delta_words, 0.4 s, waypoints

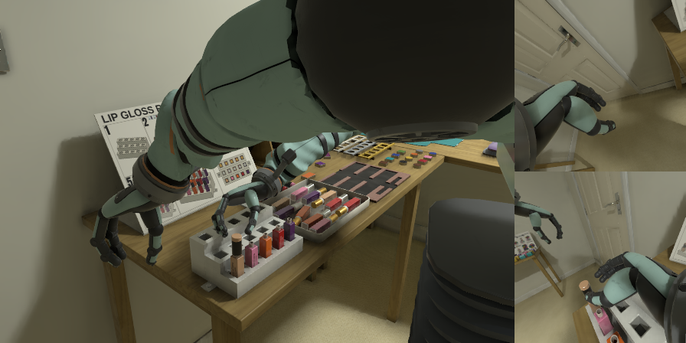R -40 354 607, -3 48 -88, -100 -1 3, 30, tips 13 18 104, 18 61 106, 4 61 105. L -160 283 419, 0 100 0, 99 0 -15, 30, tips 13 -18 105, 18 -60 105, 3 -61 105. Base. Camera 466, 0 37 93, 100 0 0

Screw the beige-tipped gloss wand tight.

R right 15 up 33 away 31 tipaway 8 ccw 4 tipleft 4 close 3t500500500i500498500m500498500 L right 0 close 1t500500500i500500500m500500500
